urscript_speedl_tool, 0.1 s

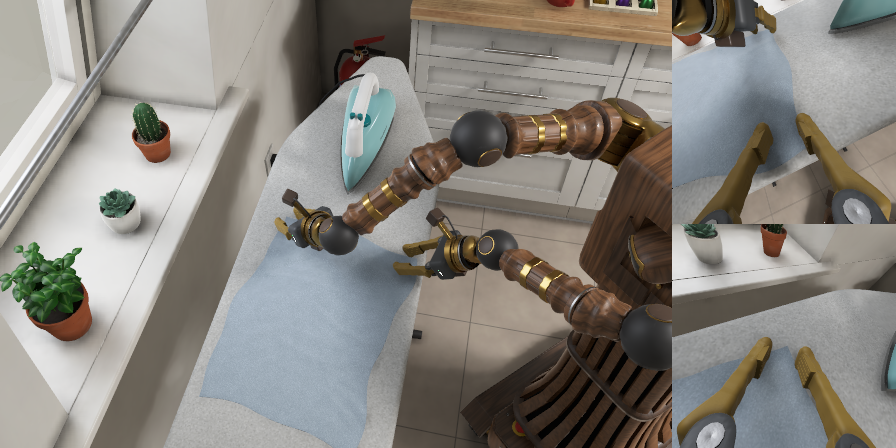R -135 1104 873, -49 58 65, 80 0 61, 31. L 98 1104 767, -70 62 35, 45 0 89, 31. Camera 2007, -3 79 61, 100 4 0

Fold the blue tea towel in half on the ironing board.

speedl(in_tool([-0.017, 0.000, 0.008, 0.00, 0.00, 0.00]), a=5) # right
rq_move(176) # right
speedl(in_tool([-0.025, 0.002, 0.017, 0.00, 0.00, 0.00]), a=5) # left
rq_move(176) # left
